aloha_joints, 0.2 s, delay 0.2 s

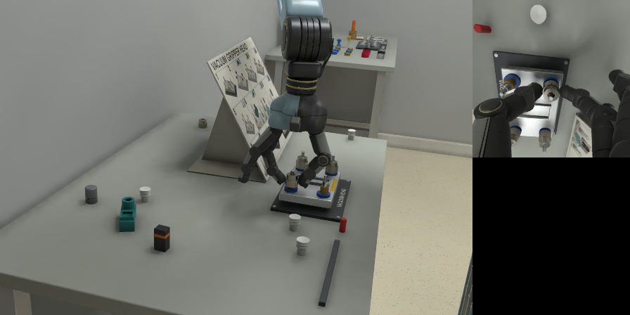R joints 26 101 38 127 44 -60 -72, 347 156 68, 1 0 -100, 98 19 1, 25, tips 0 -25 175, 30 95 176, 0 23 178, -30 98 176. Torso joints 911. Base. Camera 50 1141 488, 37 -86 -35, -91 -41 5
[0.459, 1.760, 0.659, 2.219, 0.765, -1.046, -1.250, 0.16, 0.000, -0.025, 0.175, 0.030, 0.095, 0.176, 0.000, 0.023, 0.178, -0.030, 0.098, 0.176, 0.911, 0.000, 0.000, 0.000]

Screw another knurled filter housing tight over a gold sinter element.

[0.213, 1.596, 0.518, 2.219, 0.738, -0.836, -1.812, 0.17, 0.000, -0.026, 0.175, 0.030, 0.097, 0.175, 0.000, 0.023, 0.177, -0.030, 0.100, 0.175, 0.910, 0.000, 0.000, 0.000]
